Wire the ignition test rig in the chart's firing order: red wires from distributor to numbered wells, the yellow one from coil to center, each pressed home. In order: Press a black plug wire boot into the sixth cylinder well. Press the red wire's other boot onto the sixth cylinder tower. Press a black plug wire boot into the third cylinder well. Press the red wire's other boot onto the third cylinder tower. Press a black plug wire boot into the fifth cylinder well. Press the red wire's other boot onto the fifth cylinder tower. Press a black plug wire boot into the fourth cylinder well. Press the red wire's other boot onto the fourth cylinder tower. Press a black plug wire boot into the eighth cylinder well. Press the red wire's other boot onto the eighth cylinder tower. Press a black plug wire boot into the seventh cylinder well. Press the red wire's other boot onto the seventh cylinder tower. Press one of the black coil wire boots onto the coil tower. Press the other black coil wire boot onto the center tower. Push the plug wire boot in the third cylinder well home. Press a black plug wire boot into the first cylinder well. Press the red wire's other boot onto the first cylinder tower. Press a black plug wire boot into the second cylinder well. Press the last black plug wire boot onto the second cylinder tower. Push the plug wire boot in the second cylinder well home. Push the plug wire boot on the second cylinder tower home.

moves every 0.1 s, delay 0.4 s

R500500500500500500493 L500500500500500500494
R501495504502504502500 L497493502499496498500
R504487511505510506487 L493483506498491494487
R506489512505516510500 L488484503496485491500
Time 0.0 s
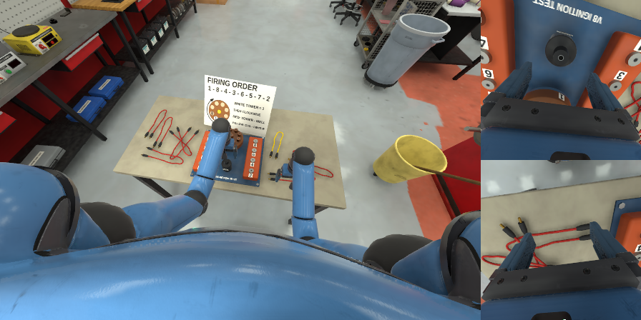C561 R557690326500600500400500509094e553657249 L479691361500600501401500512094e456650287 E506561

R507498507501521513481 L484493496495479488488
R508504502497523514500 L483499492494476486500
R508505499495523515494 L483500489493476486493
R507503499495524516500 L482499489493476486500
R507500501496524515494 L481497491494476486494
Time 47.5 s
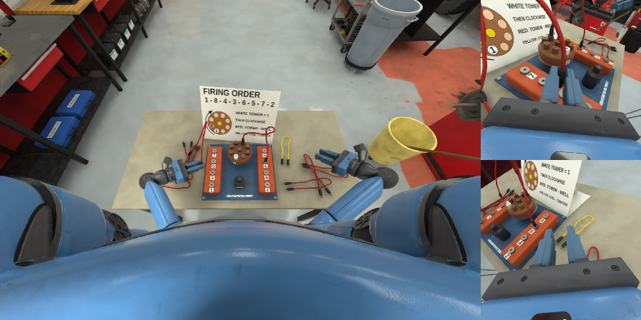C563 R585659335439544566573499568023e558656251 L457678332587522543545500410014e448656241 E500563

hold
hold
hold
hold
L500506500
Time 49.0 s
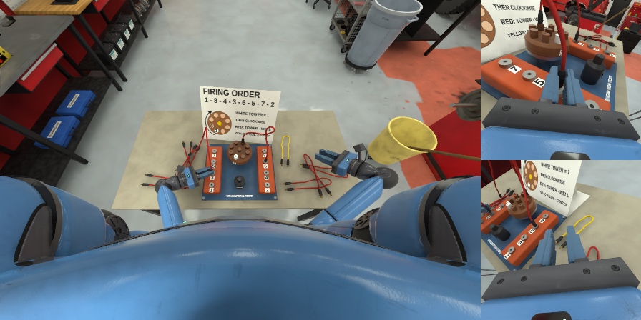C563 R585659335439544566573499568023e558656251 L464690331589518542542502409014e448656240 E500563

L500512501
L500510501
hold
hold
hold
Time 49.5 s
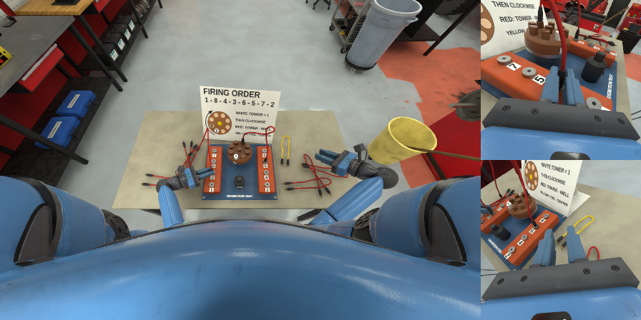C563 R585659335439544566573498568023e558656252 L464693332589517541542502409014e447656242 E500563

L501504501
L501500501
L501499501
L500499501500500501514
L500499500500500501509
hold
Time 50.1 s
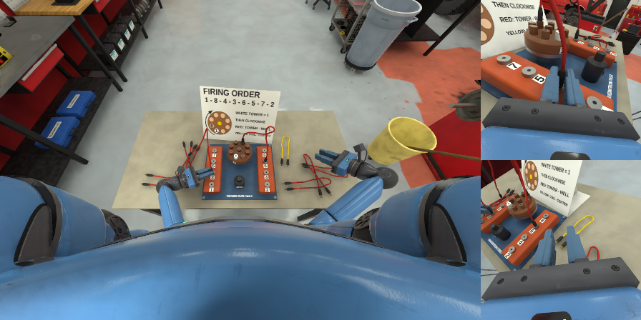C563 R585659335439544566573498568023e558656252 L464693332590517541542502409014e447656242 E500563

hold
hold
L500500500
L499500499
L491498495
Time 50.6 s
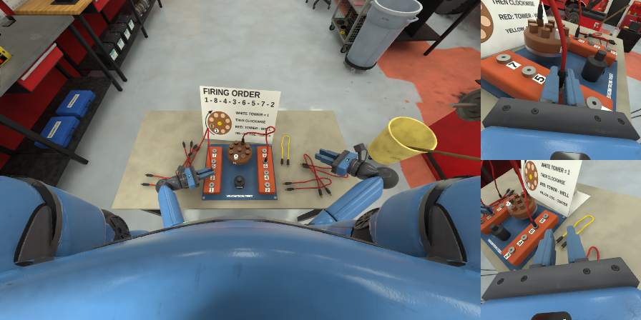C563 R585659335439544566573499568023e558656252 L464693331589519541541501409016e447656241 E500563

L482495491
L478494490
L480494491
L487496494
hold
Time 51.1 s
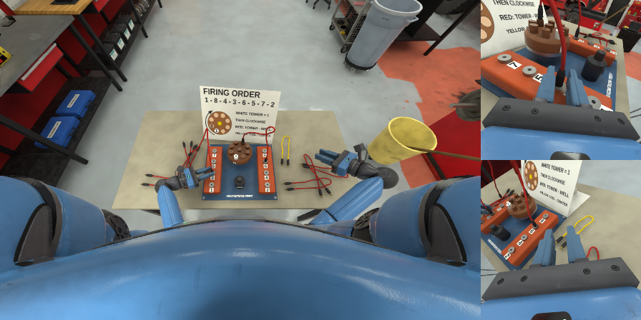C563 R585659335439544566573499568023e558656251 L462692330589519541541501409023e448656241 E500563

hold
hold
hold
hold
hold
